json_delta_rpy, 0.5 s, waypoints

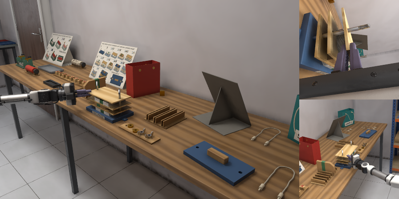R 789 -58 103, 67 -74 0, 0 0 100, 6. Base. Camera -130 -950 550, 81 46 -37, 49 -87 -1

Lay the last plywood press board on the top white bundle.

{"arm": {"position": {"x": 0.0, "y": 0.1, "z": -8.3}, "rotation": {"roll": -0.2, "pitch": 0.0, "yaw": 0.0}, "grip": 0.00}, "base": {"forward": -0.1, "left": 0.1, "turn_left": 0.0}}
